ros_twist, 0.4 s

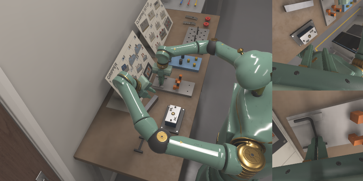R 533 -297 39, 1 17 -99, -100 0 -1, 5. L 503 -8 273, -40 -48 -78, -51 -59 62, 24. Base. Camera 244 732 1219, 27 -59 -76, -94 -33 -7

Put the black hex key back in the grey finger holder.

right_twist: {linear: {x: 0.000, y: 0.000, z: -0.003}, angular: {x: 0.01, y: -0.01, z: 0.00}}
right_gripper: {position: 0.020}
left_twist: {linear: {x: 0.000, y: 0.000, z: 0.000}, angular: {x: 0.00, y: 0.00, z: 0.00}}
left_gripper: {position: 0.024}
cmd_vel: {linear: {x: 0.000, y: 0.000}, angular: {z: 0.000}}
